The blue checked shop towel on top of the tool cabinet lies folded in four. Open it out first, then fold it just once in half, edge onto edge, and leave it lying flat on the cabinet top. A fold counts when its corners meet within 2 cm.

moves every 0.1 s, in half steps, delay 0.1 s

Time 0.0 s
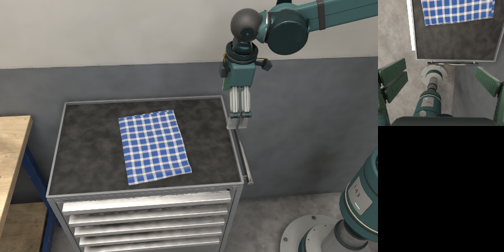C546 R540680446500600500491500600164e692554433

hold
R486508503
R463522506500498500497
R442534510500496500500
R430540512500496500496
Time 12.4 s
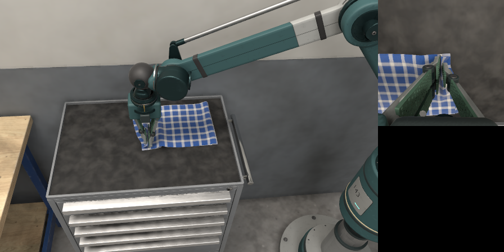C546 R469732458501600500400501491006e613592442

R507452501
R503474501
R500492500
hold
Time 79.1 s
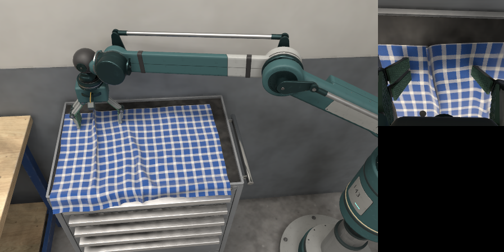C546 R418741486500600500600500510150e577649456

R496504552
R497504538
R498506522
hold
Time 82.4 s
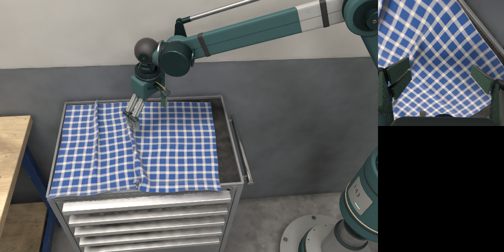C546 R476726478497600501561501579149e621586449

R616502464499452494500
R616502464499450494500
R617502461499450494500
R614504463499452494500
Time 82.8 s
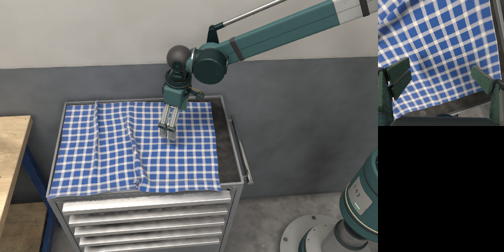C546 R499727471497600501532500595149e634576446

R605506467499454494500
R586516475499462494500
R564528480499472494500
R536544488499486494500
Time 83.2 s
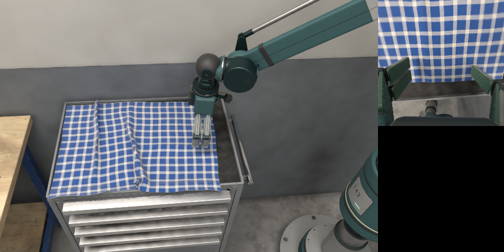C546 R520730465498600500500500600149e650567442

R515552494
R502548499
R500534500
R500516500
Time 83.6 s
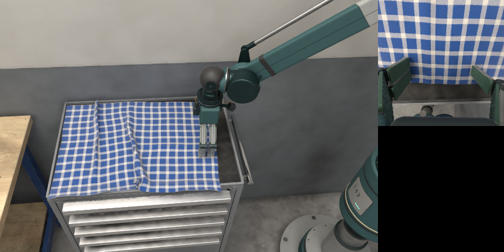C546 R524741463499600500496500600150e645569442

hold
hold
R498504501
hold
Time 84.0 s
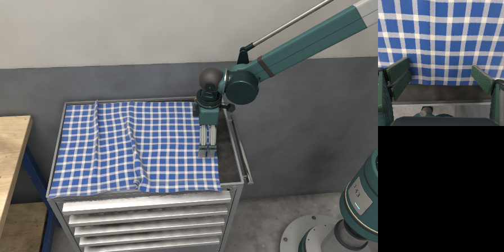C546 R524741463500600500497500600150e645570443

R501506502
R514504506500498500500
R530504514500496500500
R542504519501494502500
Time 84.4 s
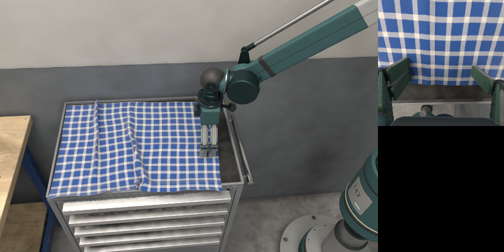C546 R527741465500600500495500600150e647569443

R544504520500494500500
R541504517500496500500
R529504512502496499500
R517502507
